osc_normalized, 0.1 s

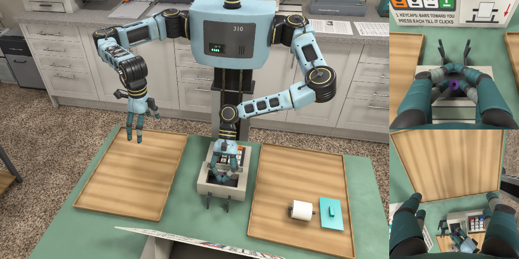R 497 -226 236, 0 0 -100, -99 13 0, 112, tips 19 -66 131, 19 66 131, -19 66 131, -19 -66 131. L 539 55 84, 64 1 -77, 1 -100 0, 0, tips 19 7 130, 19 -6 130, -19 -16 131, -19 15 131. Base. Camera 1225 159 909, -73 -20 -66, -24 97 -4

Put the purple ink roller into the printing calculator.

[0.000, 0.000, 0.000, 0.000, 0.000, 0.000, -1.00, 0.000, 0.000, 0.000, 0.000, 0.000, 0.000, 0.000, 0.000, 0.000, 0.000, 0.000, 0.000, 0.001, 0.001, -0.002, 0.000, 0.000, 0.000, 1.00, 0.000, 0.000, 0.000, 0.000, 0.000, 0.000, 0.000, 0.000, 0.000, 0.000, 0.000, 0.000, 0.000, 0.000, 0.000]
